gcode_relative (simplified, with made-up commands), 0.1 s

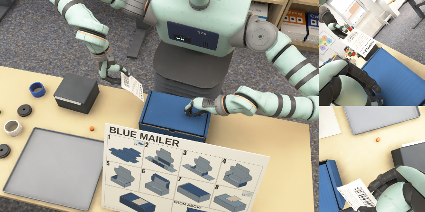R 423 -153 959, -39 65 -66, 36 -55 -75, 20, tips 13 23 104, 18 56 106, 4 56 105. L 418 89 862, 3 -26 -97, -9 96 -26, 5, tips 13 -32 104, 18 -49 106, 3 -49 105. Base. Camera 954 142 1717, -52 -17 -84, -33 94 2

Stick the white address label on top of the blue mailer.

T1 G91 G1 X0.0 Y-8.1 Z5.0 A-1.1 B-0.6 C2.4 S20.2
T2 G91 G1 X0.0 Y0.0 Z0.0 A0.0 B0.0 C0.0 S23.7
